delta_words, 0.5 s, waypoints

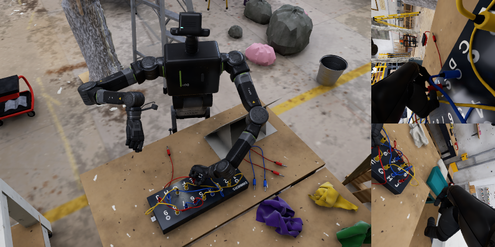R -265 1029 717, -38 91 -18, 41 0 -91, 17, tips 17 25 107, 17 70 108, 6 43 75, -10 40 67, -22 39 60. L 4 1268 664, -53 77 -35, 55 0 -84, 3, tips 16 -33 106, 18 -58 109, 6 -45 63, -10 -42 57, -22 -42 51. Base. Camera 1365, -2 77 64, 100 3 0

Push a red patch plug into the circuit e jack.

R down 1 near 1 tipaway 0 open 1t500500500i500500500m500500500r500500500l500501500 L right 1 down 13 away 1 tipright 1 close 3t504484491i504520487m500500500r500500500l500500499
